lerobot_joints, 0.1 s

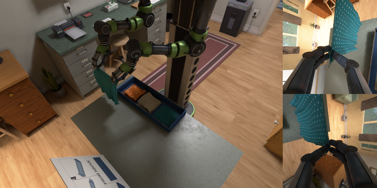R joints -1 -5 114 6 -100 -2, 542 -166 263, 74 12 -66, 66 0 75, 0, tips 0 -7 147, 12 6 148, -12 4 148. L joints -25 0 107 10 -95 16, 537 17 261, 72 -30 -62, -67 -5 -75, 0, tips 0 6 146, 12 -5 148, -12 -5 147. Torso joints 839. Base. Camera 848 657 950, -39 -51 -77, -74 67 -7
{"right_j1.pos": -0.6, "right_j2.pos": -5.1, "right_j3.pos": 113.5, "right_j4.pos": 6.3, "right_j5.pos": -100.0, "right_j6.pos": -2.4, "right_grip.pos": 0, "right_thumb_x.pos": 0.0, "right_thumb_y.pos": -7.2, "right_thumb_z.pos": 146.9, "right_index_x.pos": 11.5, "right_index_y.pos": 5.6, "right_index_z.pos": 147.9, "right_middle_x.pos": -11.5, "right_middle_y.pos": 4.1, "right_middle_z.pos": 148.1, "left_j1.pos": -24.9, "left_j2.pos": -0.1, "left_j3.pos": 107.4, "left_j4.pos": 9.7, "left_j5.pos": -94.6, "left_j6.pos": 16.2, "left_grip.pos": 0, "left_thumb_x.pos": 0.0, "left_thumb_y.pos": 6.5, "left_thumb_z.pos": 146.3, "left_index_x.pos": 11.5, "left_index_y.pos": -5.4, "left_index_z.pos": 148.1, "left_middle_x.pos": -11.5, "left_middle_y.pos": -4.7, "left_middle_z.pos": 147.4, "t1.pos": 839.4, "forward.pos": 0.0, "left.pos": 0.0, "turn_left.pos": 0.0}

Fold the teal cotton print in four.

{"right_j1.pos": -0.4, "right_j2.pos": -5.0, "right_j3.pos": 113.5, "right_j4.pos": 5.3, "right_j5.pos": -100.3, "right_j6.pos": -3.1, "right_grip.pos": 0, "right_thumb_x.pos": 0.0, "right_thumb_y.pos": 4.8, "right_thumb_z.pos": 141.5, "right_index_x.pos": 11.5, "right_index_y.pos": -4.2, "right_index_z.pos": 143.5, "right_middle_x.pos": -11.5, "right_middle_y.pos": -5.7, "right_middle_z.pos": 143.7, "left_j1.pos": -25.0, "left_j2.pos": 0.3, "left_j3.pos": 107.5, "left_j4.pos": 8.6, "left_j5.pos": -95.9, "left_j6.pos": 15.6, "left_grip.pos": 0, "left_thumb_x.pos": 0.0, "left_thumb_y.pos": -4.2, "left_thumb_z.pos": 140.9, "left_index_x.pos": 11.5, "left_index_y.pos": 4.2, "left_index_z.pos": 143.4, "left_middle_x.pos": -11.5, "left_middle_y.pos": 3.5, "left_middle_z.pos": 143.7, "t1.pos": 839.4, "forward.pos": 0.0, "left.pos": 0.0, "turn_left.pos": 0.0}
